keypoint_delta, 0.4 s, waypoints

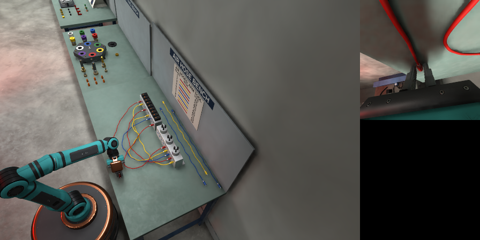R -287 1433 670, 28 74 -61, 91 0 41, 19. Base. Camera 1450, 7 77 63, 100 -9 0

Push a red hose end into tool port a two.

R502492502516500508481500492 B500500500
